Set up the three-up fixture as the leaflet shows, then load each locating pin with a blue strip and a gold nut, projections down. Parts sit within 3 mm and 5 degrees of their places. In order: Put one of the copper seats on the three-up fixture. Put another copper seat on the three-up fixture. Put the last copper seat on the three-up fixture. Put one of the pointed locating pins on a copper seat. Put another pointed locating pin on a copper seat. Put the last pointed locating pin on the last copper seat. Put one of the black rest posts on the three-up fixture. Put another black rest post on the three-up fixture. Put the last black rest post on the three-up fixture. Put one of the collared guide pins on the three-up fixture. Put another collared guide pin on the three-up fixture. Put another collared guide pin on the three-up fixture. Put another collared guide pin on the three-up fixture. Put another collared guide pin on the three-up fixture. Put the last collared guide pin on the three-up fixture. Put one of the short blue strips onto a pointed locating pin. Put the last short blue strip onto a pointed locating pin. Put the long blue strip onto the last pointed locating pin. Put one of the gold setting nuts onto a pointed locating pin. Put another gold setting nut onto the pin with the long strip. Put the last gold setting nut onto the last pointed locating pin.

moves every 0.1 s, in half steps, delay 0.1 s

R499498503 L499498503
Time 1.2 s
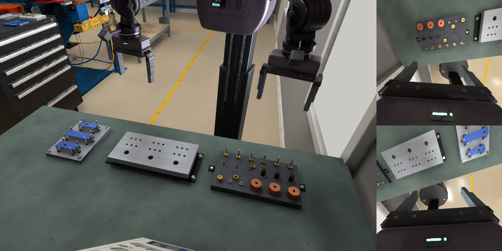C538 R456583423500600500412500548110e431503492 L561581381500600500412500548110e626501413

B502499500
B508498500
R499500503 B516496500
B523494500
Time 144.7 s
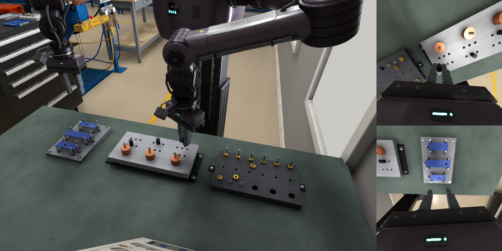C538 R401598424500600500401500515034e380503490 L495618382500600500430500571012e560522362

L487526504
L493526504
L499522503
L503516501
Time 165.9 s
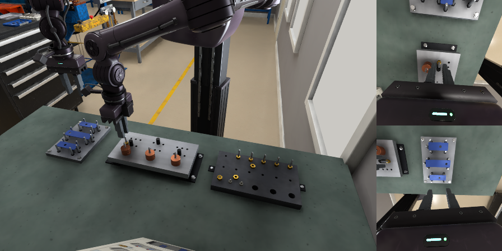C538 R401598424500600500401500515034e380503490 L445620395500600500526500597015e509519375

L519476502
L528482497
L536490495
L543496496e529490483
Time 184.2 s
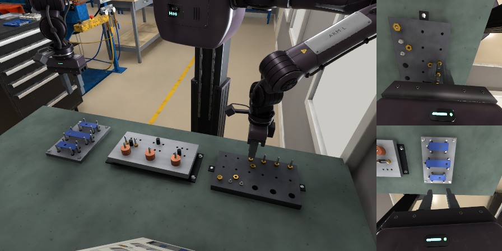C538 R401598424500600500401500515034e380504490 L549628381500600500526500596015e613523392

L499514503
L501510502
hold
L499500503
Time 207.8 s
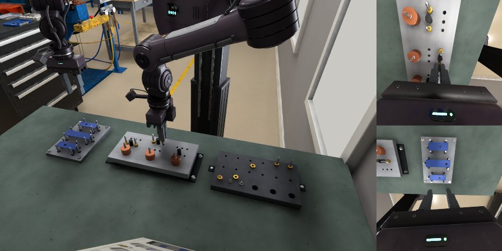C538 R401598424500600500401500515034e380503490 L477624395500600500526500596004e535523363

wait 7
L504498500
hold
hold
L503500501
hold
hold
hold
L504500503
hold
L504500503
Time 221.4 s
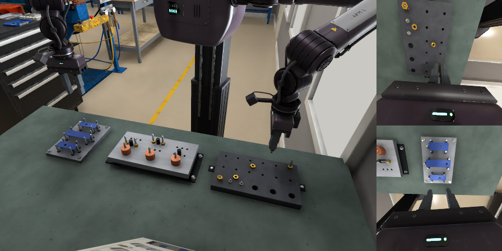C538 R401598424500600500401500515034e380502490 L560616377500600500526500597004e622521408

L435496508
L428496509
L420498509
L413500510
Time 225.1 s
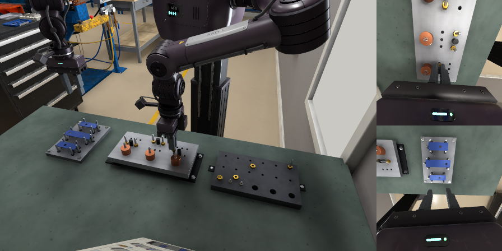C538 R401598424500600500401500515034e380504491 L486624384500600500526500596004e549524361

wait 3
L504500503
hold
L504500503
L504502503
L503504501
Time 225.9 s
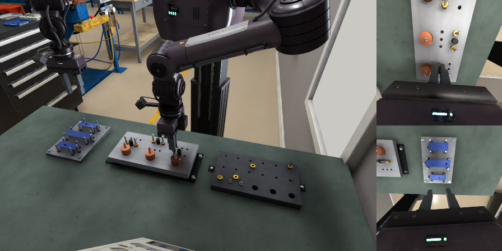C538 R401598424500600500401500515034e380504491 L486624384500600500526500596004e549525361

L503506501
L504506503
L504506503
L504506503
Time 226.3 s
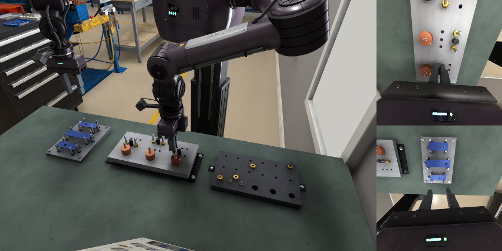C538 R401598424500600500401500515034e380504491 L486626384500600500526500597004e549525362

hold
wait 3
L504500503
L504504503
L504506503
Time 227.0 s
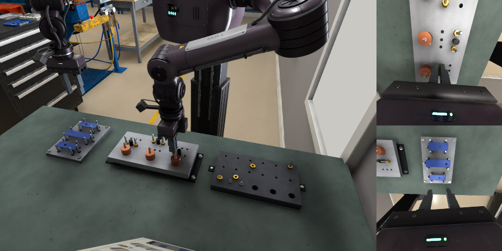C538 R401598424500600500401500515034e380504491 L486627384500600500526500596004e549526362

L504508503
L504508503
L504508503
hold
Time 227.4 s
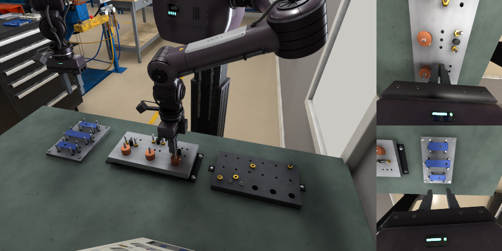C538 R401598424500600500401500515034e380504491 L486628384500600499526500596004e549527362

L504510503
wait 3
L504508503
L504506504
L504502503
L504500503
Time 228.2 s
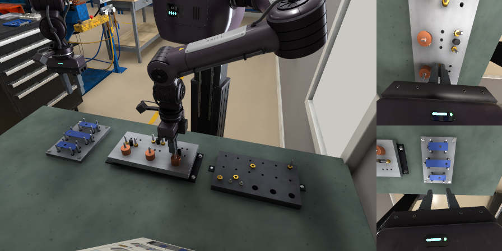C538 R401598424500600500401500515034e380504490 L486628384500600499526501596004e549527362

hold
L504500503500500500514
L504500503500500500511
hold
hold
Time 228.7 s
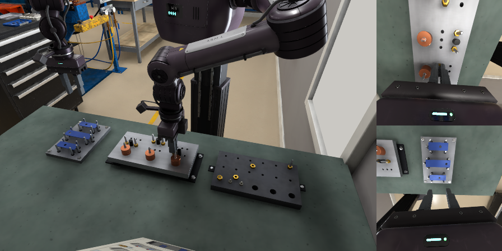C538 R401598424500600500401500515034e380504491 L486628384500600499526501596004e549527362

hold
hold
hold
hold
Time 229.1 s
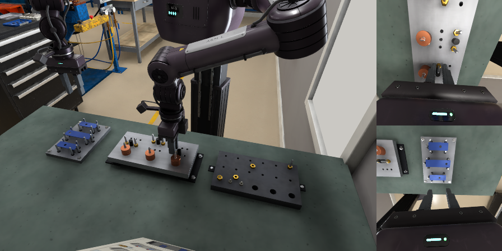C538 R401598424500600500401500515034e380504491 L486628384500600500526500596015e549527362

L503494501
L503490501
L503484501
L504480503
L504480503
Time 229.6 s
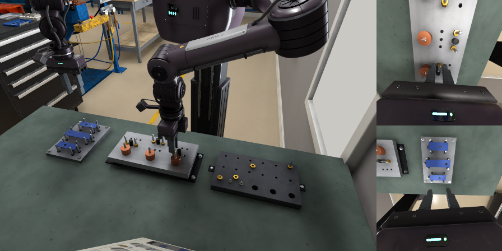C538 R401598424500600500401500515034e380504491 L486626384500600500526500596015e549526362

L503480501e500486500
L502476499
L504476498
L508476498
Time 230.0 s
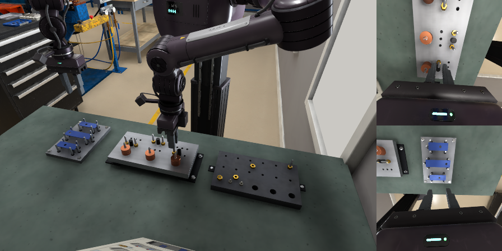C538 R401598424500600500401500515034e380502490 L486621384500600500526500596015e550523361

L515474499
L524482499
L533490499
L541494497
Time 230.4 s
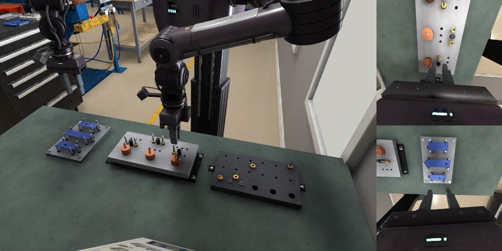C538 R401598424500600500401500515034e380502490 L489616384500600500526500596015e554520361

L548496498
L556498496
Re500500496 L564500495e562492512
L571500494
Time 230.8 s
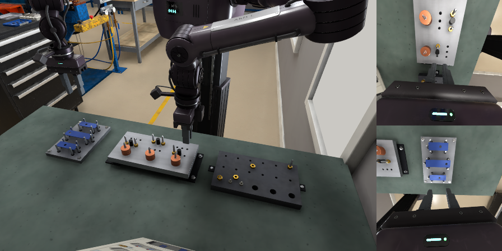C538 R401598424500600500401500515034e380502490 L499615383500600500526500596015e565520362

L576500491
L584498489
L591498490
L592498492
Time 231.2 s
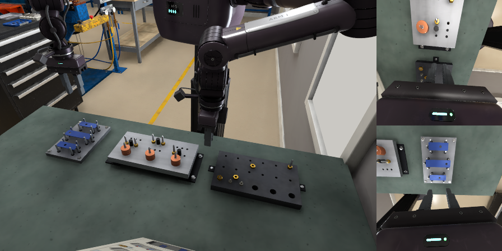C538 R401598424500600500401500515034e380503490 L516615380500600500526500596015e583519368

L589500491
L588500492
L586500493
L588500492
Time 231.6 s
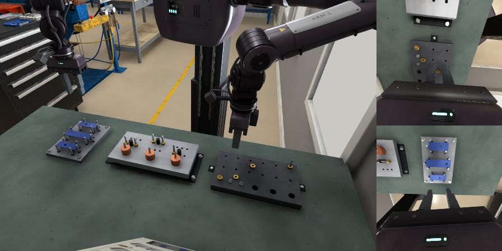C538 R401598424500600500401500515034e380503490 L536615378500600500526500596015e605519382

L589502491
L586502493e550514587
L580500494
L569498494
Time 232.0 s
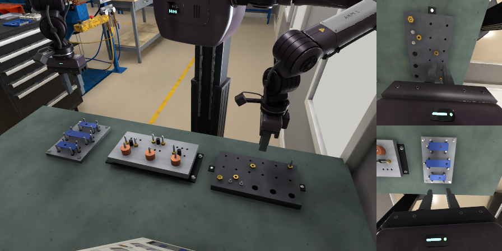C538 R401598424500600500401500515034e380503490 L556616375500600500526500596015e619522403

L562498494
L556502496
L548504498
L539510498
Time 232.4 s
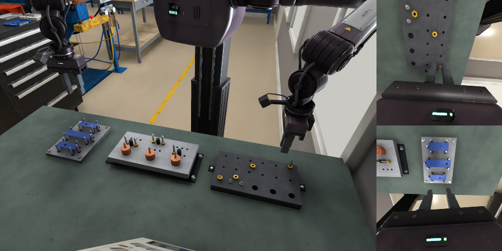C538 R401598424500600500401500515034e380503490 L570616374500600500526500596015e625522416

L533518499
L525528501
L516534501
L509532500
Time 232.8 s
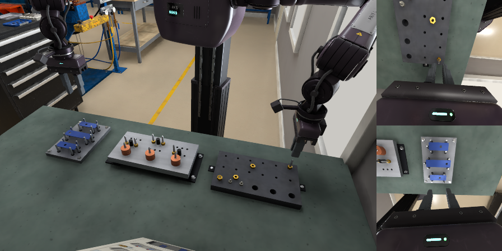C538 R401598424500600500401500515034e380503490 L578620373500600500526500596015e626522421

L503526501
L501522502
L502520504
L500520504
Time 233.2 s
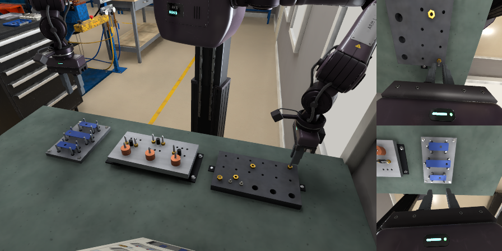C538 R401598424500600500401500515034e380503490 L579627373500600500526500596015e625521418

L499520503
L500516500
L500510500
hold
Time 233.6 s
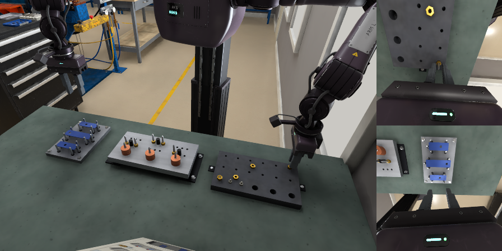C538 R401598424500600500401500515034e380503490 L579632373500600500526500596015e625521415

hold
hold
hold
hold
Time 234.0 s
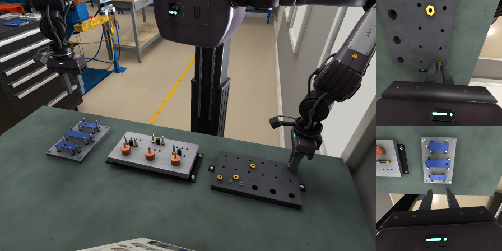C538 R401598424500600500401500515034e380503490 L579632373500600500526500596015e624521415

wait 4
L497498504
hold
hold
hold
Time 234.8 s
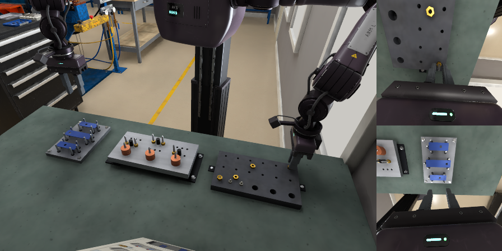C538 R401598424500600500401500515034e380503490 L579632373500600500526500596015e624521415

hold
L499500503
L498500501
hold
L499498503
L499498503500500500484
hold
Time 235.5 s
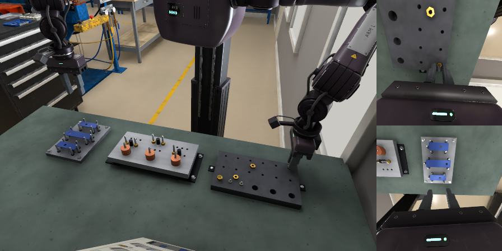C538 R401598424500600500401500515034e380503490 L578632373500600500526500596015e624521414

hold
hold
hold
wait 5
L499494503
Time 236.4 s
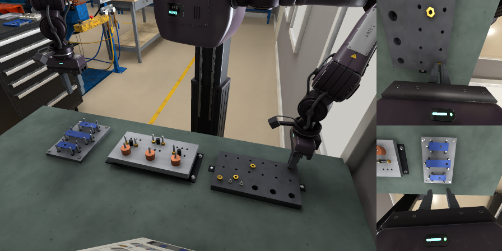C538 R401598424500600500401500515034e380503490 L578632373500600500526500596004e624521414

L499490503
L500486504
L500482504
L499480503
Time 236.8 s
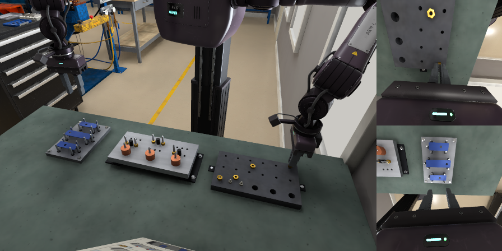C538 R401598424500600500401500515034e380503490 L578630373500600500526500596004e625521415

L499476503
L498470501e504506513
L498466501
L492462502
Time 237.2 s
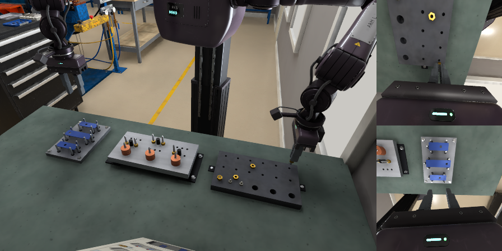C538 R401598424500600500401500515034e380503490 L578624373500600500526500596004e625522419

L486462503
L479466502
L470472504
L461482506
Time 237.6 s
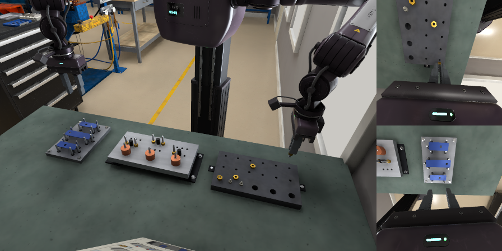C538 R401598424500600500401500515034e380503490 L574616373500600500526500596004e626522420

L450490507
L441496507
L437498507
L429498511
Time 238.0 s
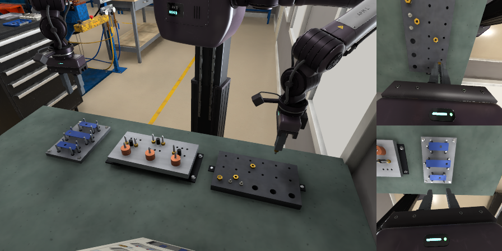C538 R401598424500600500401500515034e380503490 L562615374500600500526500596004e623521411

L425498511
L419500512
L414502512
L411502511e426496410
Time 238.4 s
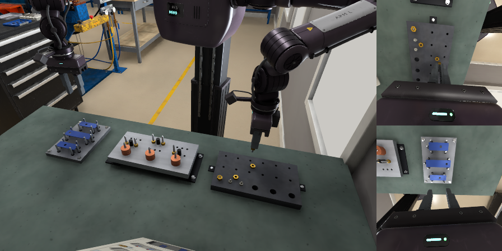C538 R401598424500600500401500515034e380503490 L545615376501600500526500596004e614521393

L411498511
L412498513
L416500515
L423500512e418498447
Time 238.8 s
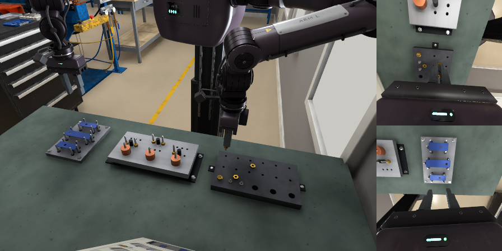C538 R401598424500600500401500515034e380503490 L525615379501600500526500596004e596521375

L428498509
L433498505
L438500506e430496472
L445500505
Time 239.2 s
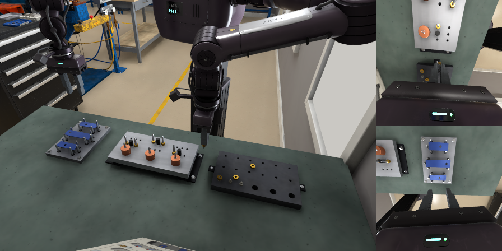C538 R401598424500600500401500515034e380502490 L509615380500600500526500597004e578522366

L453500504
L462506505
L471512505
L479520504e470506495
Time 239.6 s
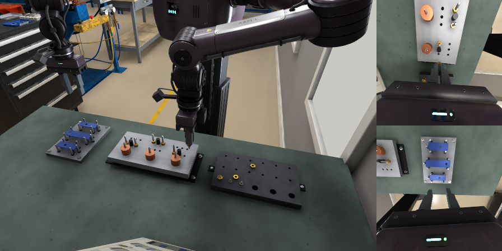C538 R401598424500600500401500515034e380503490 L499617381501600500526500596004e565522362

L486526503
L494524501
L501522502
L503516501
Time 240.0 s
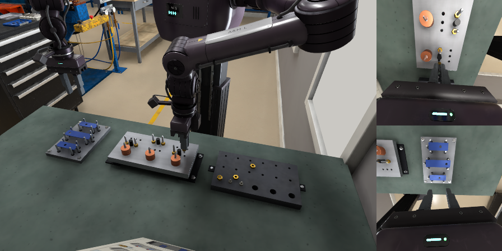C538 R401598424500600500401500515034e380503491 L496622382500600500526500596004e560524362

L503508501
hold
hold
hold
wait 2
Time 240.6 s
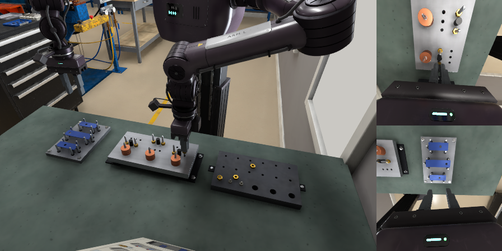C538 R401598424500600500401500515034e380503491 L496624382500600500526500596004e560525362

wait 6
L503500501
hold
hold
hold
L503500501
hold
L502500499
L502500499
L503502501
L503504501
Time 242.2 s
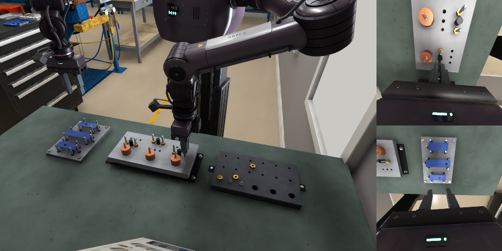C538 R401598424500600500401500515034e380503491 L496624381500600500526500596004e560525362

L503506501
L503506501
L503506501
L503506501
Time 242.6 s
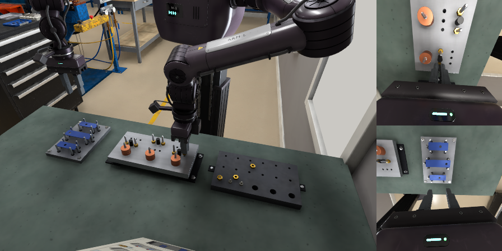C538 R401598424500600500401500515034e380503491 L496626381500600500526500596004e560526362

L503504501
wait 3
L503500501
L504502500
L504504500
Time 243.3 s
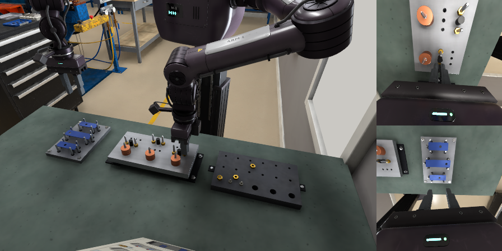C538 R401598424500600500401500515034e380503491 L496627381500600500526500596004e560527362

L504506500
L504508498
L504508498
L504508500
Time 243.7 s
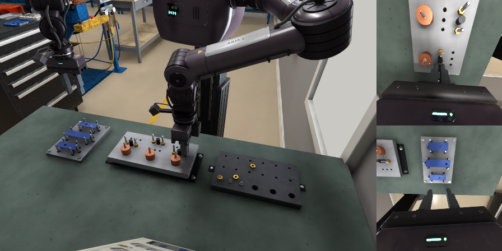C538 R401598425500600500401500515034e380503491 L496628381500600500526500596004e560527362

L504510500
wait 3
L504508500
L503506501
L503502501
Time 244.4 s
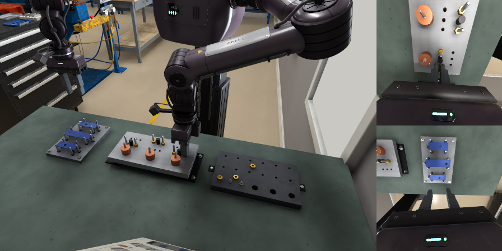C538 R401598425500600500401500515034e380503490 L496628381500600500526500596004e560527362

L504500500
hold
L504500500500500500514
L503500501500500500511
hold
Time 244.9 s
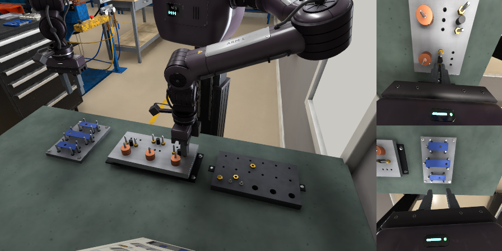C538 R401598424500600500401500515034e380503490 L496628381500600500526500596004e560527362

hold
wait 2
L503498501
hold
hold
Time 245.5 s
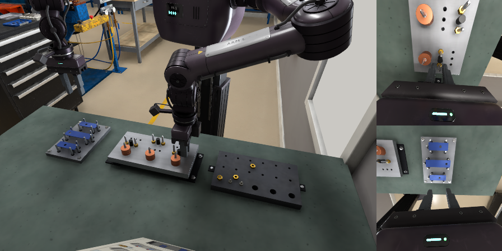C538 R401598424500600500401500515034e380503490 L496628381500600500526500596015e560527362

hold
L501496502
L501492502
L501486502
L503480501
